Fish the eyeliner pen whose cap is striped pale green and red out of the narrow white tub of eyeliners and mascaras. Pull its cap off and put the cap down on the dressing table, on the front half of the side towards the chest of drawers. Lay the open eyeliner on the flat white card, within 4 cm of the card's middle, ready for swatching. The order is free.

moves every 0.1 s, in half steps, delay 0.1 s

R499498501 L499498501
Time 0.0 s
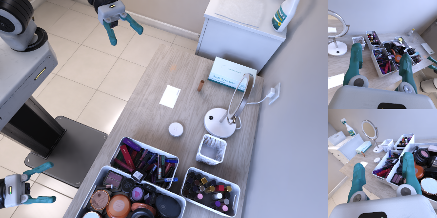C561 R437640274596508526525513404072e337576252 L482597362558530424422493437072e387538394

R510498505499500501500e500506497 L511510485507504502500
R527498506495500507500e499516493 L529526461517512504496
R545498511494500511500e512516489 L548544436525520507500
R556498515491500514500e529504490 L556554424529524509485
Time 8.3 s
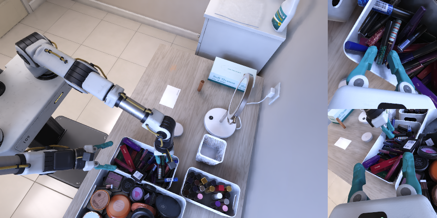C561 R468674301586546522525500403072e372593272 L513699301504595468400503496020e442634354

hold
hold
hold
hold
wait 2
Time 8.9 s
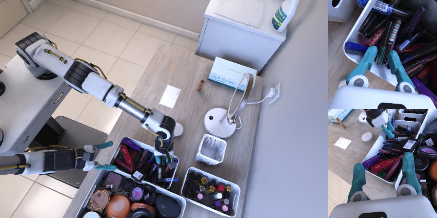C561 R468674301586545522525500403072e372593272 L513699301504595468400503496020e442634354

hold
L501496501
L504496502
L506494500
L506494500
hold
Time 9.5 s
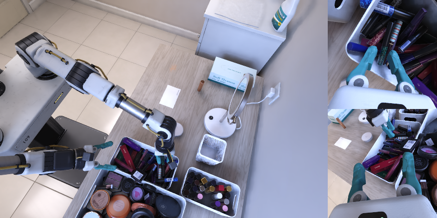C561 R468674301586546522525500403072e372593272 L514699301504595468400503496020e442636354

hold
hold
hold
L501498501
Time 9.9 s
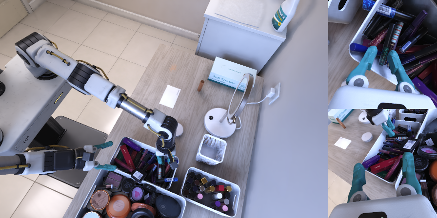C561 R468674301586545522525500403072e372593272 L515698301504595468400503496020e443637355

L503498500
L506496500
hold
L503498503
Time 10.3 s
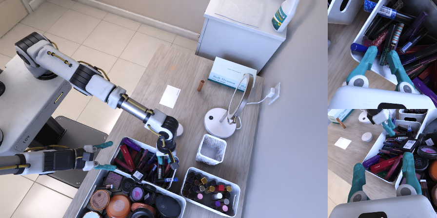C561 R468674301586545522525500403072e372593272 L515698300504595468400503496020e444640356

hold
hold
hold
hold
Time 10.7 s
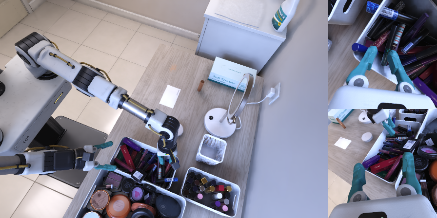C561 R468674300586545522525500403072e372593272 L516698300504595468400503496020e445643357

hold
hold
hold
hold
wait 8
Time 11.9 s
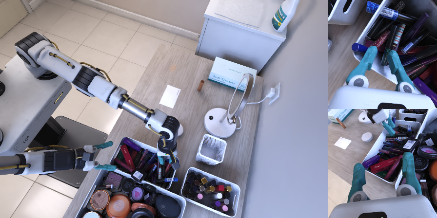C561 R468674300586545522525500403072e372593272 L516698300504595468400503496020e445643357

hold
hold
hold
hold
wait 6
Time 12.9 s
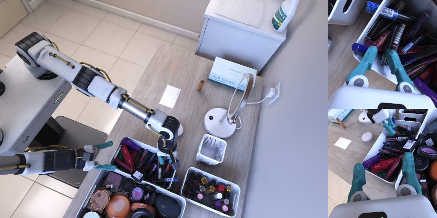C561 R468674301586545522525500403072e372593272 L516698300504595468400503496020e445643357

hold
hold
hold
hold
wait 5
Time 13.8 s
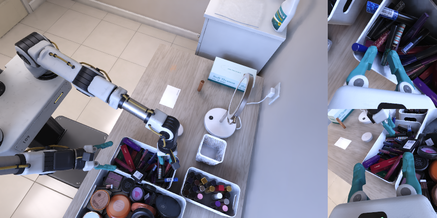C561 R468674300586545522525500403072e372593272 L516698300504595468400503496020e445643357

hold
hold
hold
hold
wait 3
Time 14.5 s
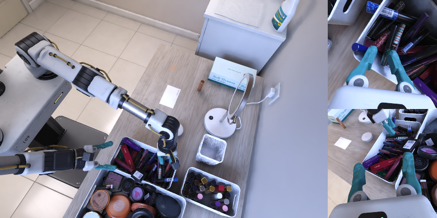C561 R468674301586545522525500403072e372593272 L516698300504595468400503496020e445643357

hold
hold
hold
hold
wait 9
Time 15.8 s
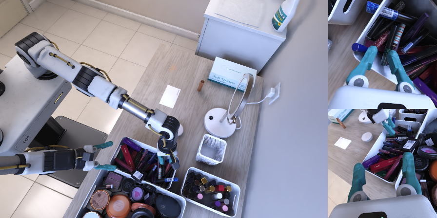C561 R468674300586545522525500403072e372593272 L516698300504595468400503496020e445643357

hold
hold
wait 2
L493500504500500500496
L483500507
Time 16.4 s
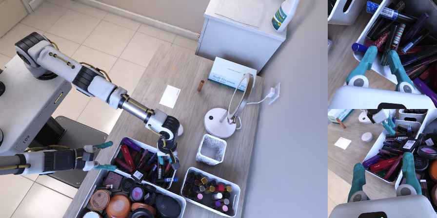C561 R468674300586545522525500403072e372593272 L516698300504595468400503496020e444642356

L478502509
L480502507500500500506
L487506503
L494512502
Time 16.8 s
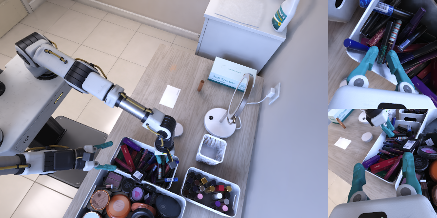C561 R468674301586545522525500403072e372593272 L513699301504595468400503496016e441633354

L499514501
L499512501
L499506501
hold
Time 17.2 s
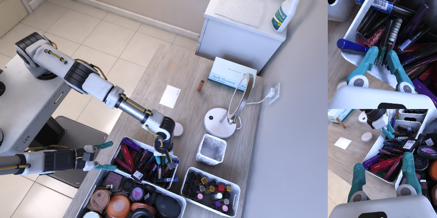C561 R468674300586546522525500403072e372593272 L513701301504595468400503496016e442634354

hold
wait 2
L499498501500500500484
hold
hold
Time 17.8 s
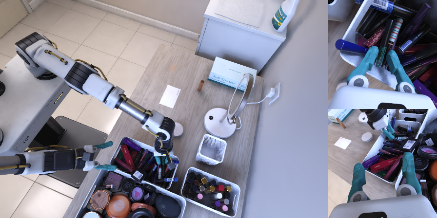C561 R468674301586545522525500403072e372593272 L513702301504595468400503496016e442635354

L497498503
hold
hold
hold
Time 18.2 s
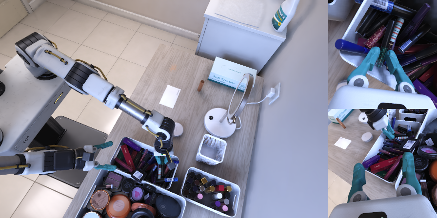C561 R468674300586545522525500403072e372593272 L513702301504595468400503496010e442635354

hold
hold
L499494501
L499488501
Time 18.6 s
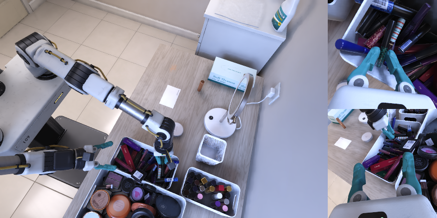C561 R468674301586545522525500403072e372593272 L513702301504595468400503496010e442635354

L497482500
L496478501
L494464502
L494450502
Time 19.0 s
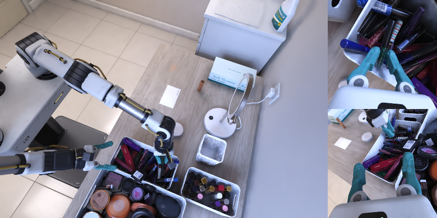C561 R468674300586545522525500403072e372593272 L513699301504595468400503496010e442634354

L494442502
L493450504
L493468504
hold
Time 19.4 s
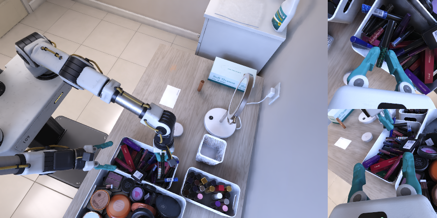C561 R468674301586545522525500403072e372593272 L512688301504595468400503496010e440627354

hold
hold
hold
hold
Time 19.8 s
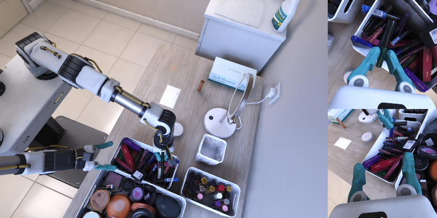C561 R468674300586546522525500403072e372593272 L512688301504595468400503496010e440627354

hold
hold
hold
hold
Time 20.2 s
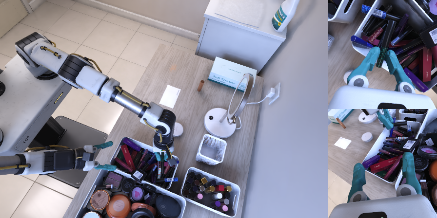C561 R468674301586545522525500403072e372593272 L512688301504595468400503496010e440627354

hold
hold
hold
hold
hold
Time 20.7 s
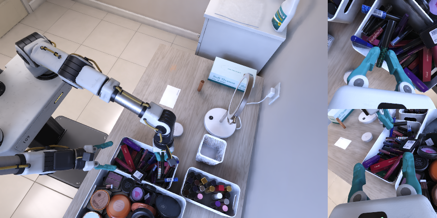C561 R468674301586545522525500403072e372593272 L512688301504595468400503496010e440627354

hold
hold
hold
hold
